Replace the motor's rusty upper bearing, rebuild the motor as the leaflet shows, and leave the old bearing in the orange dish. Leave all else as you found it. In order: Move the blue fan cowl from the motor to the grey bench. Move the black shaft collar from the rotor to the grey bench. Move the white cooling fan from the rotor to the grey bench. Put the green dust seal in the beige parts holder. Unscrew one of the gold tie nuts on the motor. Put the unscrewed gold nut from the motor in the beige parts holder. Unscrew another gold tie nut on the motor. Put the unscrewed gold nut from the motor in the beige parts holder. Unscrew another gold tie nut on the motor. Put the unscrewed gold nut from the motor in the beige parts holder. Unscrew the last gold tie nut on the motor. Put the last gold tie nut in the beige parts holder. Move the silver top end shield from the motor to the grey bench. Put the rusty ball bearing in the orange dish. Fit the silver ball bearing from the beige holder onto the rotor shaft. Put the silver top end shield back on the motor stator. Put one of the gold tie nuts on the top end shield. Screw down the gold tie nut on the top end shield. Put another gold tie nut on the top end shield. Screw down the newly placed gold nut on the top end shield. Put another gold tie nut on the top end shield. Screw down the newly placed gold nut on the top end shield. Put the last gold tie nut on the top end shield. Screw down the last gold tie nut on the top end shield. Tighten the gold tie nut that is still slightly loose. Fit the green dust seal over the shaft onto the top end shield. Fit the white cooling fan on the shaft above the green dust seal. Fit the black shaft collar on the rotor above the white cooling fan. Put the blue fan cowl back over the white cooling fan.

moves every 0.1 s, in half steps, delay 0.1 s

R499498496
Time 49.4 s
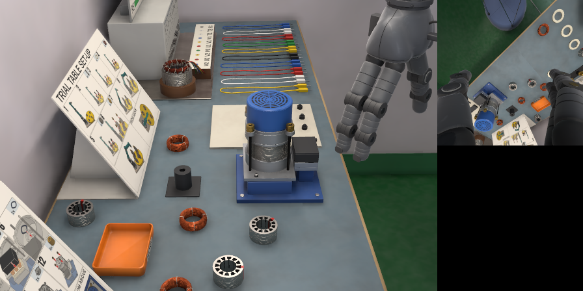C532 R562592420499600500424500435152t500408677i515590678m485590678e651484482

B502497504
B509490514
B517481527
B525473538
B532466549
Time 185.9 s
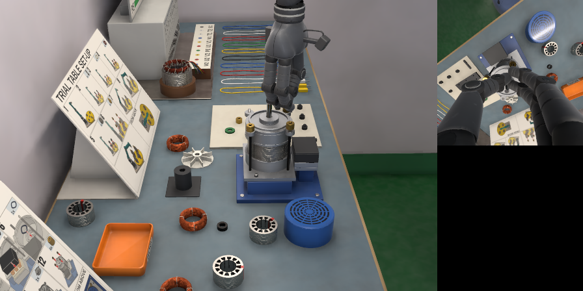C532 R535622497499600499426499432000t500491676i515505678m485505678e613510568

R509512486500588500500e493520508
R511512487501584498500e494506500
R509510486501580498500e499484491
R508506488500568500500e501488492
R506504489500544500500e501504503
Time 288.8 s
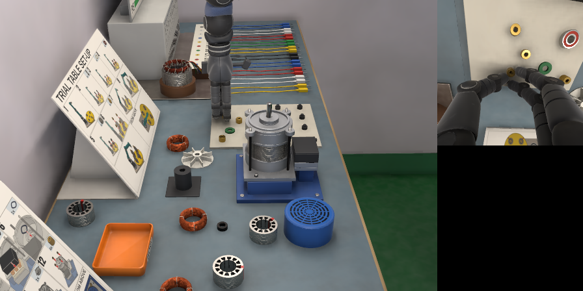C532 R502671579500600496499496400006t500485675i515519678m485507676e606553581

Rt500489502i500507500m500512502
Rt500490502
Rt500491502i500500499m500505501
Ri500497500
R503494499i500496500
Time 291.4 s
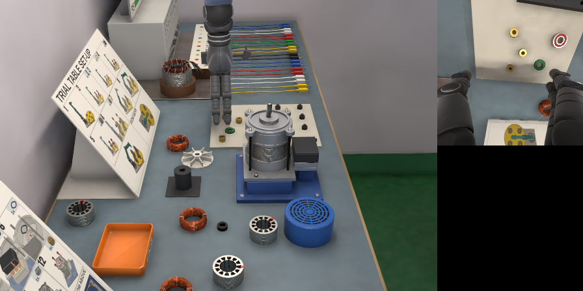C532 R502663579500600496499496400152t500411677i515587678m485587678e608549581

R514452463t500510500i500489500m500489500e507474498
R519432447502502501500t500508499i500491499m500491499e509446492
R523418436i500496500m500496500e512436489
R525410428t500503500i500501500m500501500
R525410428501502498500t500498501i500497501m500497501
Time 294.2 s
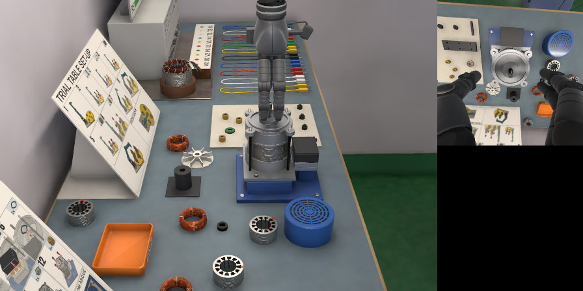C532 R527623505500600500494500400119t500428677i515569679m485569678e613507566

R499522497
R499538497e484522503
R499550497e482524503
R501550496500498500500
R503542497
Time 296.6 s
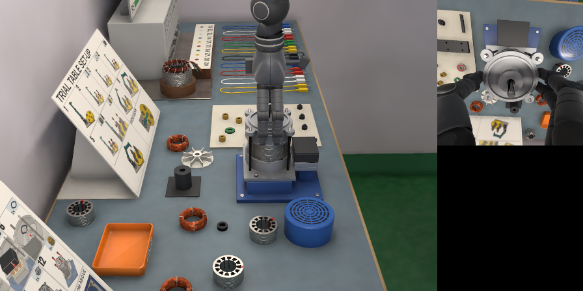C532 R527639506500600500495500400099t500438677i515560678m485559678e607515568

Rt500531497i500475498m500475498
R501496496t500533496i500474498m500474498
R501488496
R501478496
R501468496m500474497
R501456498
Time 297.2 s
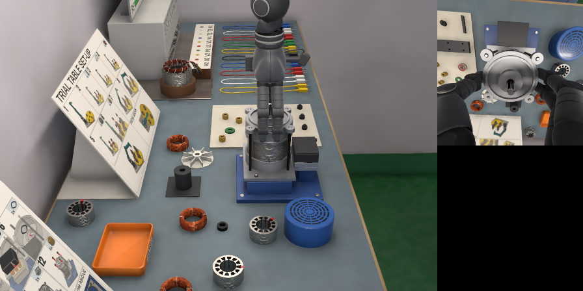C532 R527636505500600500495500400096t500439677i515559678m485558678e608514568

R501440498e517472493
R501430496e518464489
R499424496e520464490
R500424494e516470488
R500432473e504472482
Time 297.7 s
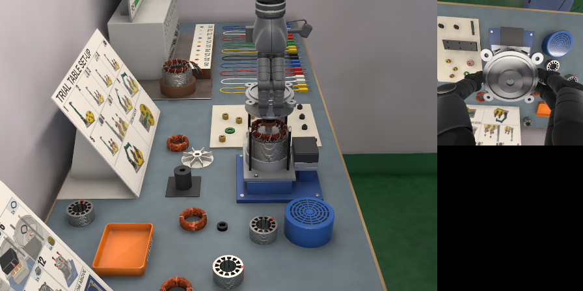C532 R527618505500600500495500400096t500439677i515559678m485558678e614504565

R501446446e488472473
R500476414e463480465
R501500393e444490459
R502528389e433506460
R504548396500500500500e429520465
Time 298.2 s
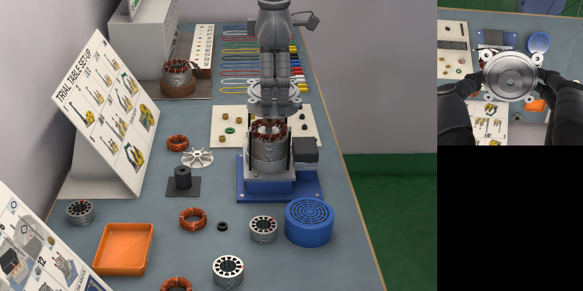C532 R527614482500600501495501400096t500439677i515559678m485558678e602499554

R505562405e427530466
R506566409e425534465
R504568409e424538461
R505570407e422542456
R505570407e423544452
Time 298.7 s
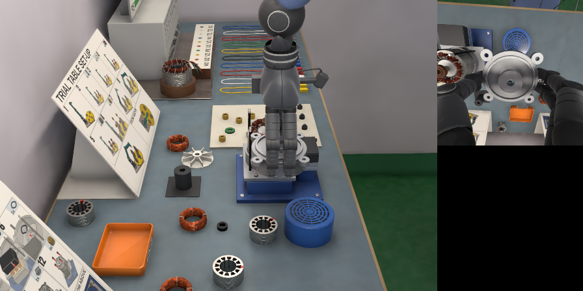C532 R527634457501600501495501400096t500439677i515559678m485558678e580507541

R505568407e425546446
R504570409e426550443
R503568411e428550437
R503564413e432550436
R504562422e441552443
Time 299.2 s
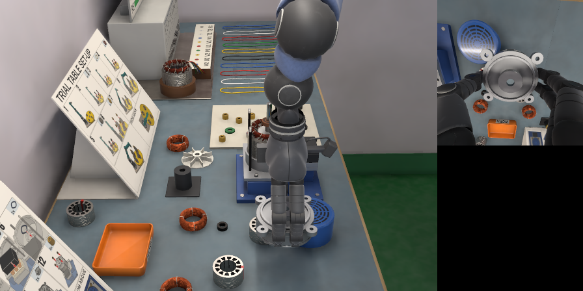C532 R527654432501600501495501400096t500439677i515559678m485558678e559519522

R503560444e456550461
R502556469e469546478
R502546488
R501534496
R503522499
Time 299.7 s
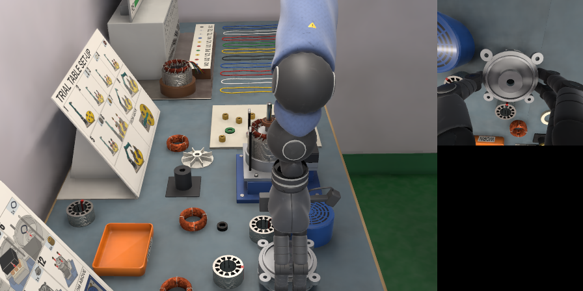C532 R527669424501600500495500400096t500439677i515559678m485558678e550530515

R501512496
R501504496
hold
hold
hold
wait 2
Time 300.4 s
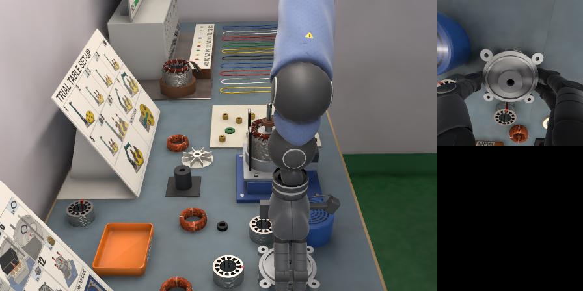C532 R527671424500600500495500400096t500439677i515559678m485558678e549532515

R501498498
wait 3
R501500498
hold
hold
R501502498t500516500i500487500m500487500
Rt500499500i500499500m500499500
Rt500498500i500501500m500501500
Rt500498500i500503500m500502500
Rt500497500i500503500m500503500
Rt500493500i500508500m500508500
Rt500493500i500508500m500509500
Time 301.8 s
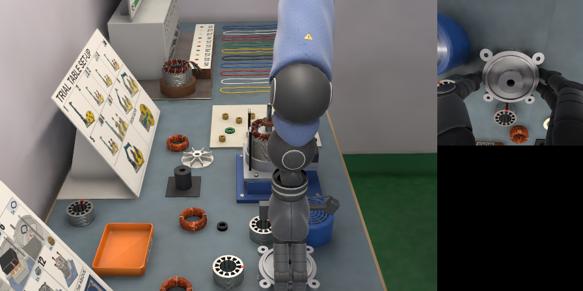C532 R527671424500600500495500400107t500434677i515564678m485563678e549532515

Ri500505500m500506500
Rt500499500
R501498498
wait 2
R501494498
R501484498
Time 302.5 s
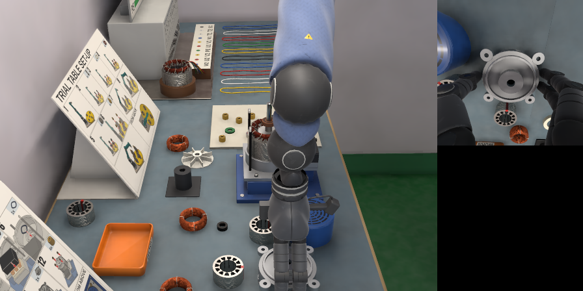C532 R527671424500600500495500400116t500430677i515569678m485568678e549532515

R501470498
R501454496e515468507
R503446497e517462506
R501448498e517466506
R501460498e513476504
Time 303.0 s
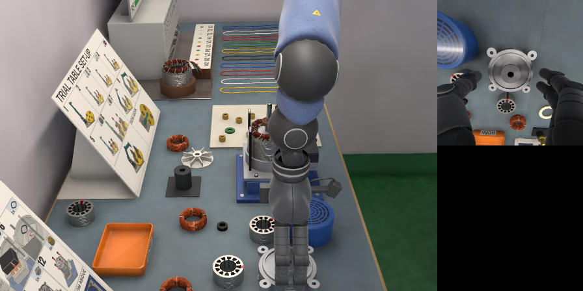C532 R527659424500600500495500400116t500430677i515569678m485568678e553524516

R501474498
R501486498
hold
hold
hold
R502490507t500509500i500492500m500492500
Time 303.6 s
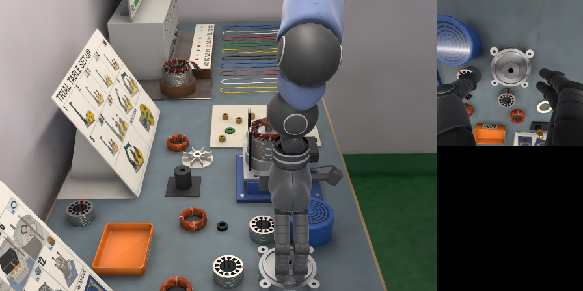C532 R527656424500600500495500400116t500430677i515569678m485568678e554521517

R501482521t500513500i500489500m500488500
R501468542i500489500m500488500
R501458557i500488500m500488500
R500454565498500499500t500503500i500488500m500488499e552472559
R500454565t500504500i500488497m500488495
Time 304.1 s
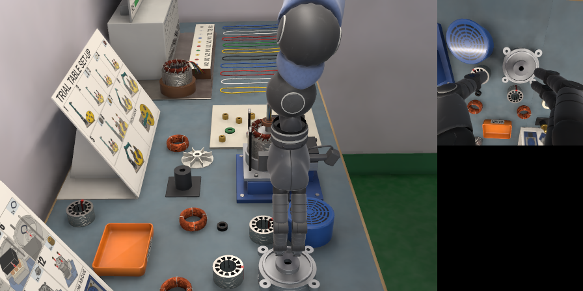C532 R527648435500600500495500400088t500443677i515554678m485553678e564515529

R498452565t500506500i500488490m500488489
R498452566t500508499i500488484m500487484
R499454567500500500500t500511492i500489485m500489487
R499454567t500512488i500491492m500497493e560478549
R500452565t500513484i500497497m500497498
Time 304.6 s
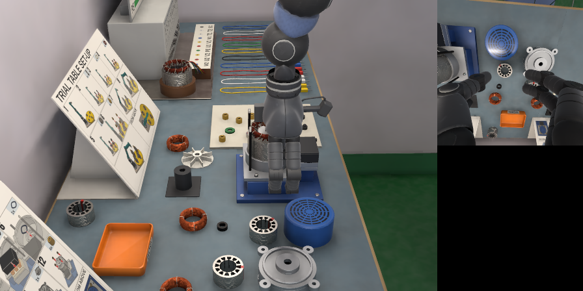C532 R527636455500600498495498400056t500455672i515534661m485533661e581509544

R498450565t500511489i500497500m500498500
R498452565t500506499i500498499m500497499
R500454565500500500500t500503505i500492498m500493498e557484537
R499454567t500496503i500499500m500499500e558484535
R499456567t500499496i500501501e555488532
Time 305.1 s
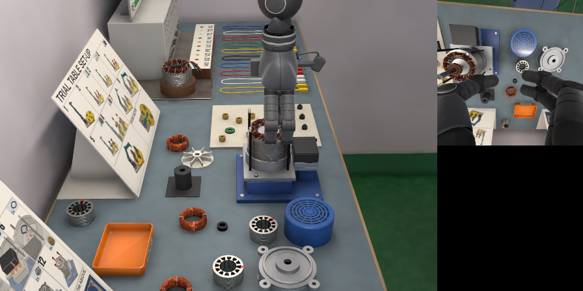C532 R527623474500600497495497400038t500467664i515527659m485528659e598503555

R498462571t500501495e551494531
R500472573i500502500e549500530
R500482578501500498500t500502499e546506534
R500492578t500501499e542512532
R499506567500500500500e531516529
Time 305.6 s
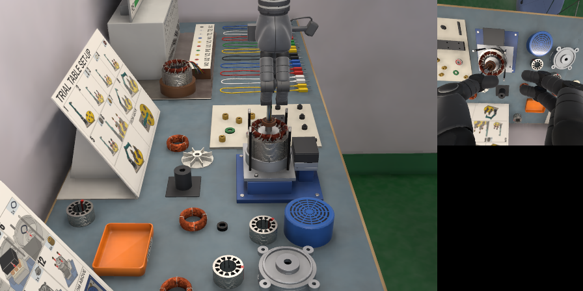C532 R527615495500600496495496400039t500468659i515530660m485530660e612504564

R499516554
R501518530
R502518507
R501510496
hold
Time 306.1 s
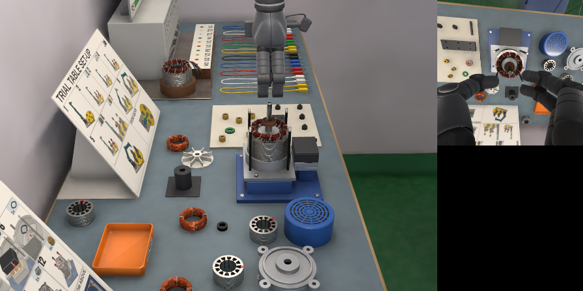C532 R527620506500600496495496400039t500468658i515530660m485530660e614507567

hold
hold
hold
hold
hold
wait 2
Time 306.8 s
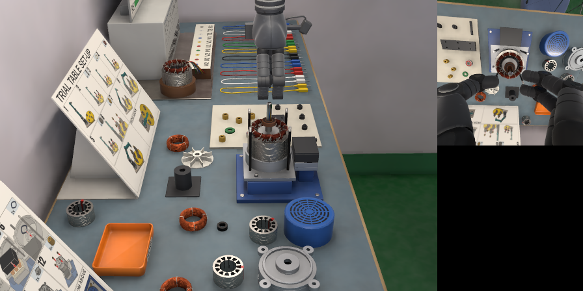C532 R527620506500600497495497400039t500468658i515530660m485530660e614507567

hold
R501510498
R501528498
R501548496
R501560496e484532510
R503560497e486532510
R503548497499502502500e489530509
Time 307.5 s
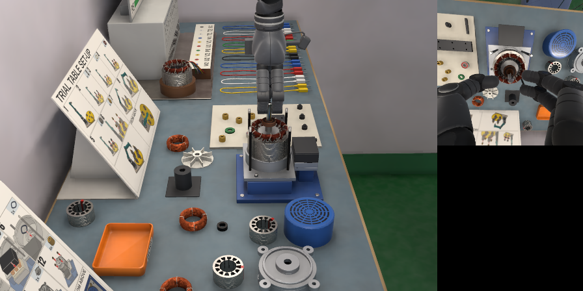C532 R527633506501600497495497400039t500468658i515530660m485530660e610514569

R501534496
R501522496
hold
hold
hold
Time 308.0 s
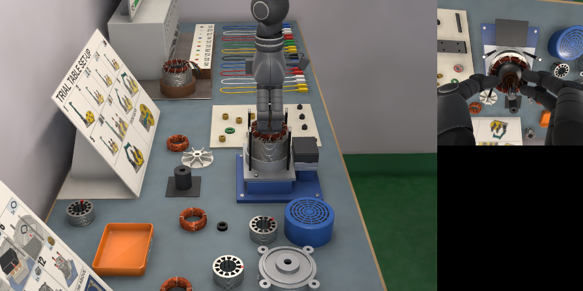C532 R527640505500600496494496400039t500468658i515530660m485530660e609517570

R503498499
hold
hold
Rt500505500i500495500m500495500
hold
Ri500495500m500495500
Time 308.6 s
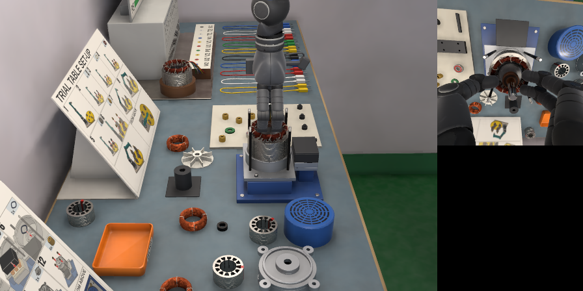C532 R527640506500600496494496400035t500471658i515528660m485527660e609517570

Rt500503500i500495500m500495500
Ri500495500m500495500
Rt500503500i500495500m500495500
Rt500499500i500500499m500495500
R501498496i500501500m500495500
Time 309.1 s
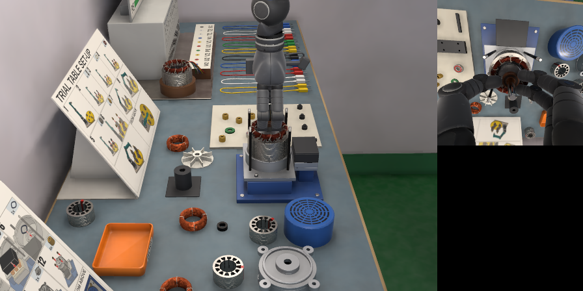C532 R527640506500600496494496400024t500474659i515522660m485520660e609517570

Rt500500499i500499500m500500499
Rt500504498i500497499m500499499
Rt500506498i500495499m500499499
Rt500504499i500497499
R501492498t500504499i500496499m500497499
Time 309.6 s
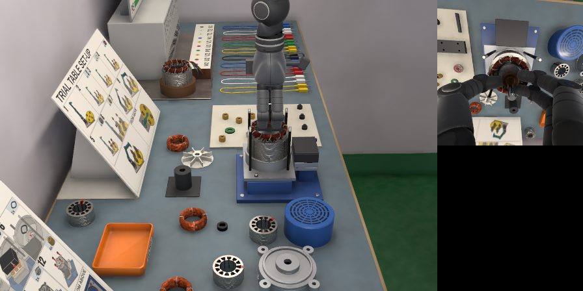C532 R527640506500600496494496400022t500475658i515522660m485519660e609517570

R501484496i500495498
R501470496
R501454498t500506498i500494497m500496498
R501440498i500494498
R501434498e518468491
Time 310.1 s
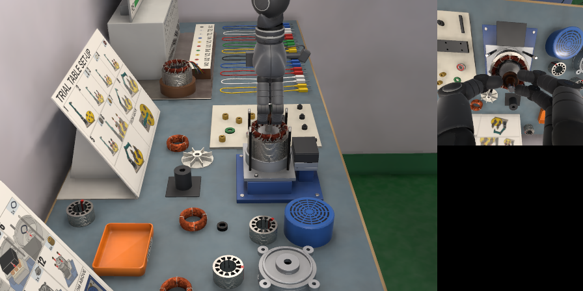C532 R527632506499600496494496400022t500476658i515521660m485518660e612513570

R492440491501498498500m500495499e506466483
R478452478501496498500t500506498i500493497m500495498
R455482463502494501500
R432514444502490501500
R418536434500488500500e404514446
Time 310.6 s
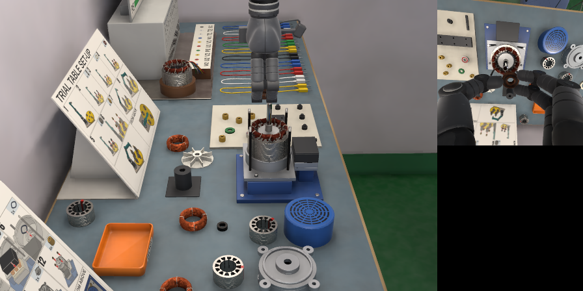C532 R520622500500600497498497400021t500476658i515521660m485518660e603508561

R417542431500486500500t500507497i500493497m500494497e405518442
R420540430499486502500e410524441
R418540429499486502500e411528438
R416540429499488502500e412530434
R415540431499488502500e417532431
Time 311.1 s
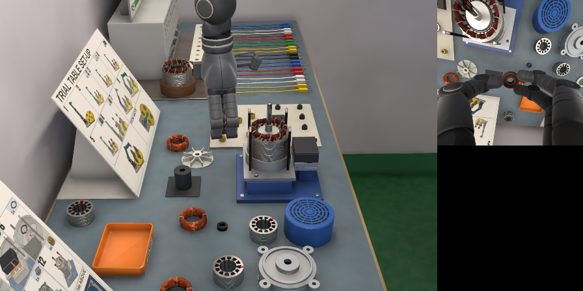C532 R496634482502600496511496401021t500476658i515521660m485518660e577513542

R417540431501486503500
R417542431501486504500
R415540431501486504500
R415542431499486502500e430540412
R417540431499488502500e433542409
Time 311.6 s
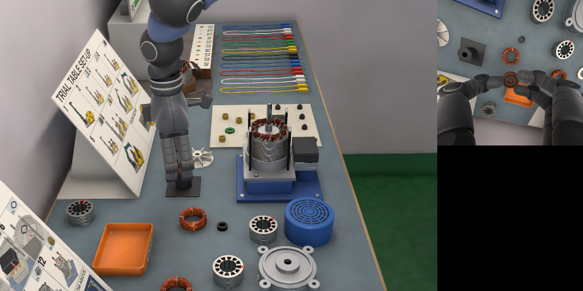C532 R472646463502600497524496403021t500476658i515521660m485518660e555522519

R419538432501488504500e439544409
R427536439501488504500e449542416
R441528449501490504500
R457518465501494503500
R471512478499496502500
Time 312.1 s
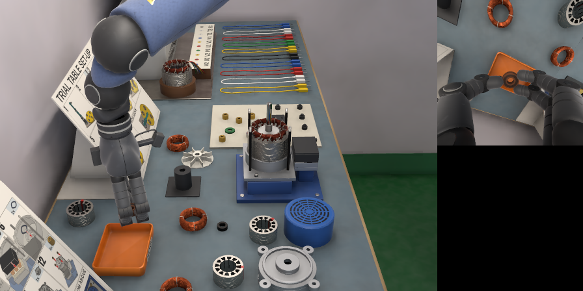C532 R452656447502600497534496406021t500476658i515521660m485518660e542532498

R485506487t500506498m500495498
Rt500504498i500494497m500496498
R501496498501500503500
hold
hold
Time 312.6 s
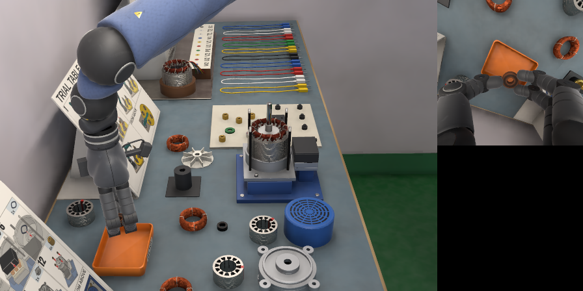C532 R449657445501600497535496406021t500475658i515521660m485518660e541533496

hold
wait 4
R505508497500502500500
R507522498
R507542498500502500500
R505556497
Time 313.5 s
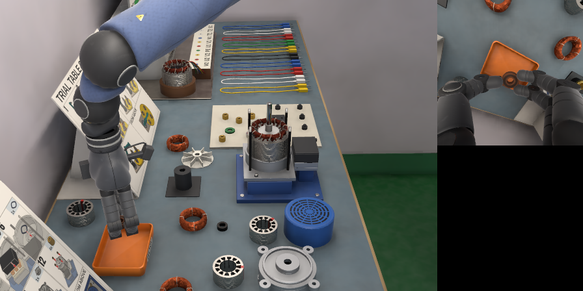C532 R449661445501600497534496406021t500475658i515521660m485517660e540537497

R503560497
R501552496e488538492
R501538496e490528491
R503524499t500505498
R503516499t500506498i500494497
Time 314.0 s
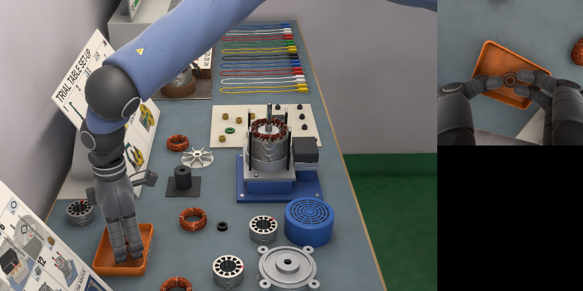C532 R450675445501600497534496406021t500475658i515521660m485517660e538544496

R503512499
R501506498
Ri500493497m500495498
Rt500506499i500492497
hold
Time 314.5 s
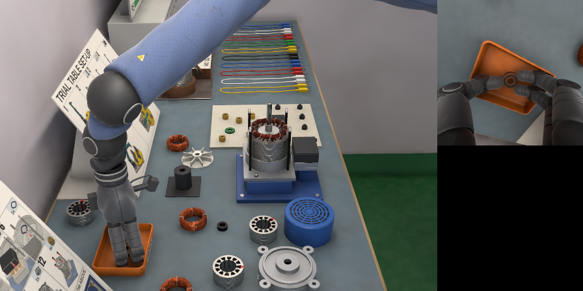C532 R450677445501600497534497406021t500476657i515521660m485517660e538545496

Rt500505499i500494497m500496498
Rt500501499i500498499m500499499
Rt500499500i500501500m500501500
Rt500498500i500502500m500502500
Rt500496500i500504500m500504500
Rt500495501i500505501m500505501
Rt500494502i500506501m500510501
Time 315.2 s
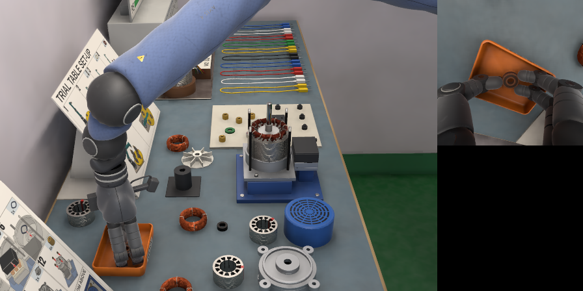C532 R450677445501600497534497406025t500474656i515523659m485519659e538546496

Rt500493503m500511501
Rt500492503i500505501m500512501
Rt500491503i500504501m500513502
Rt500491503m500514503
Rt500490504m500515504
R503502499t500489503m500516504
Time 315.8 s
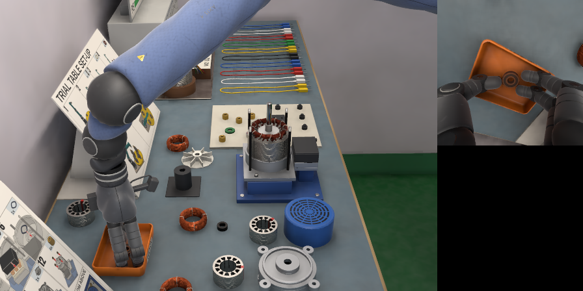C532 R450677445501600497534497406030t500473657i515529660m485522657e538545496

R503498499t500489503m500517504
R503490499t500489503i500501501m500518505
R503474499t500489503i500500501m500518505
R504456501t500490502i500499500m500517505
R513430517500504500500t500495500i500498499m500503501
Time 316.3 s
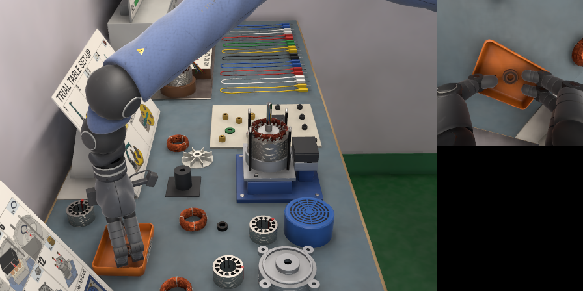C532 R450672445501600497534496406050t500462661i515530661m485539663e539542497

R525404533500506500500t500504498i500498499m500495498e529438534
R533396546501506498500t500507498m500492497e537434543
R537396554501508498500m500494498e541436549
R540402559501508498500m500496499e545438550
R541404562501508498500t500502500m500498500e549442551
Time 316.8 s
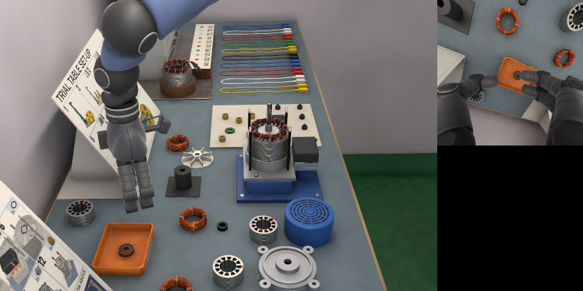C532 R459645459500600497528497404040t500468658i515528660m485532660e551523512

R544408567501508498500t500504499i500497499m500498499e554448555
R549418575501508498500t500503500i500499500m500497500e557454558
R555432583501510498500i500498500m500498500e559462563
R560446589499510497500t500503499i500497499m500496499e562470568
R564462594499508497500t500499500i500500499m500499500e565478571
